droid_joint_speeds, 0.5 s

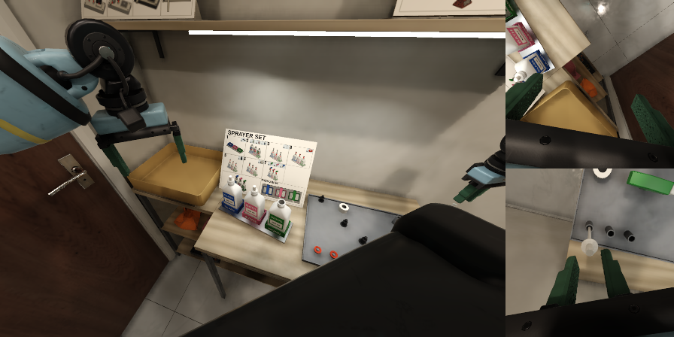R joints 91 102 -90 60 97 -83 -30, 184 -810 209, 0 1 -100, 22 98 1, 29. L joints 108 17 -72 84 -84 111 -110, 467 61 404, 0 0 -100, 0 100 0, 110. Torso joints 505. Base. Camera 109 -32 639, 71 -28 -65, -37 -93 0

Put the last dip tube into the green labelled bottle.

[0.00, -0.01, 0.00, -0.05, 0.01, 0.00, -0.04, 0.74, 0.00, 0.00, 0.00, 0.00, 0.00, 0.00, 0.00, 0.00, 0.000, 0.000, 0.000, 0.000]
